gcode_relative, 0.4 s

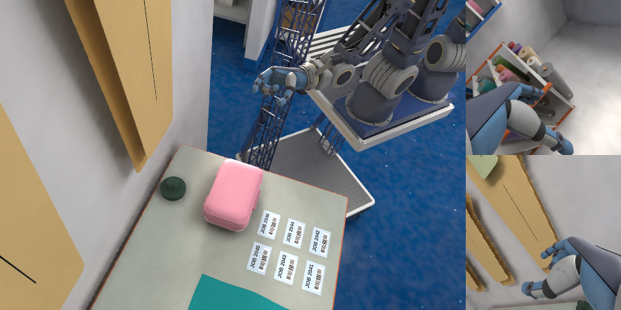R 235 -604 420, 58 -81 -8, -80 -59 12, 33, tips 13 9 105, 13 71 105, 5 36 62, -9 34 55. L 670 -81 566, 51 -85 15, -84 -53 -11, 81, tips 13 10 103, 18 -89 104, 3 -89 105, -11 -90 102. Camera 669 -968 953, -48 33 -81, 45 89 9

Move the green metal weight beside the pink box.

T1 G91 G1 X-5.8 Y-26.9 Z-75.5 A8.0 B13.9 C2.2 S29.1
T1 M100 (thumb) 0.0 -3.9 0.0
T1 M100 (index) 0.0 6.7 0.2
T1 M100 (middle) 0.0 0.1 1.4
T1 M100 (ring) 0.0 0.2 0.6
